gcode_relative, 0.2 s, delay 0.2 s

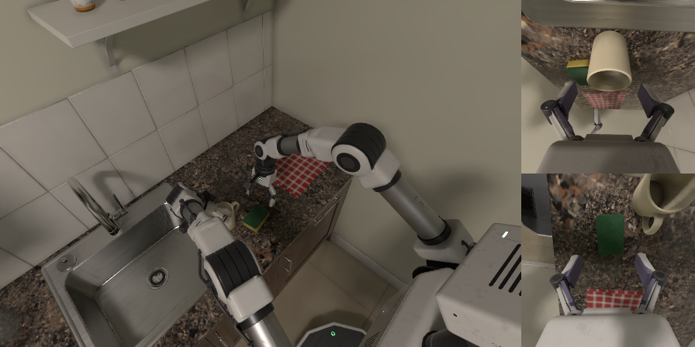R 637 -139 1032, -4 24 -97, 98 18 0, 85. L 713 -2 1023, 0 -47 -88, 100 0 0, 96. Camera 232 249 1835, 46 -45 -76, -72 -69 -3

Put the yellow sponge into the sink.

T2 G91 G1 X-0.1 Y-8.1 Z-15.4
